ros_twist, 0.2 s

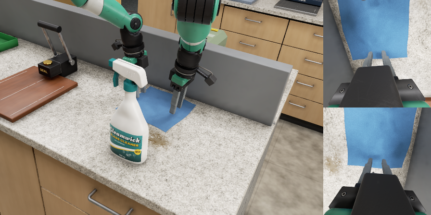R 212 -74 33, 8 15 -99, 100 1 8, 28. L 211 72 33, 8 -15 -99, -100 0 -8, 27. Base. Camera -532 -466 575, 72 43 -55, 56 -83 8

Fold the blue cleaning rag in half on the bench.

right_twist: {linear: {x: 0.002, y: -0.004, z: -0.025}, angular: {x: -0.01, y: 0.12, z: 0.00}}
right_gripper: {position: 0.028}
left_twist: {linear: {x: 0.002, y: -0.001, z: -0.025}, angular: {x: 0.00, y: 0.12, z: -0.01}}
left_gripper: {position: 0.027}
cmd_vel: {linear: {x: 0.000, y: 0.000}, angular: {z: 0.00}}
